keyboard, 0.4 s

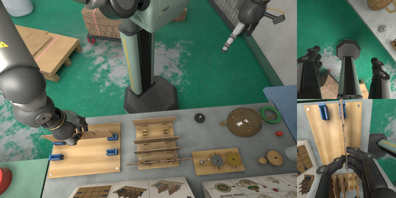R -264 538 159, 0 100 5, -9 -5 99, 0, tips 0 -8 144, 23 7 147, 0 7 147, -23 7 147. L 345 404 500, 0 100 0, -71 0 -70, 126, tips 0 76 145, 23 -74 147, 0 -74 147, -23 -74 147. Base. Camera 673, -1 87 49, 100 1 0

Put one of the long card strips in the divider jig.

R> a1 f5 w1 i2
